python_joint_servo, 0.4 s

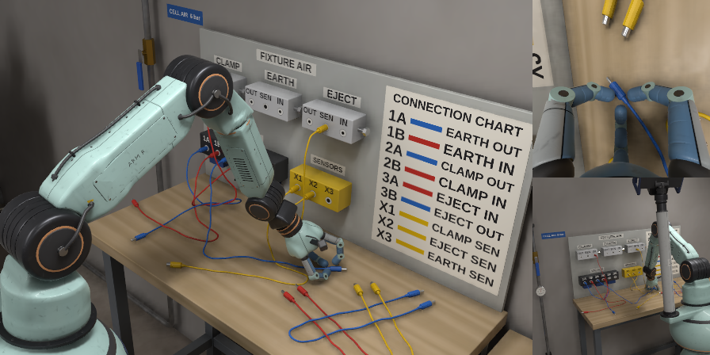R joints 4 48 102 -112 24 -35, 592 -138 9, 47 -42 -77, -58 51 -63, 21, tips 0 -19 133, 16 9 132, -16 8 132. Torso joints 280. Base. Camera -397 -860 880, 64 61 -46, 69 -72 0
arm.servo_j([0.063, 0.833, 1.777, -1.957, 0.427, -0.605])
arm.gripper.move(0.021)
arm.move_thumb(0.000, -0.019, 0.133)
arm.move_index(0.016, 0.009, 0.132)
arm.move_middle(-0.016, 0.008, 0.132)
torso.move(0.280)
base.move(0.000, 0.000, 0.000)

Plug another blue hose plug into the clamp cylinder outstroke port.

arm.servo_j([0.064, 0.847, 1.766, -1.967, 0.427, -0.597])
arm.gripper.move(0.011)
arm.move_thumb(0.000, -0.014, 0.133)
arm.move_index(0.012, 0.007, 0.132)
arm.move_middle(-0.012, 0.007, 0.133)
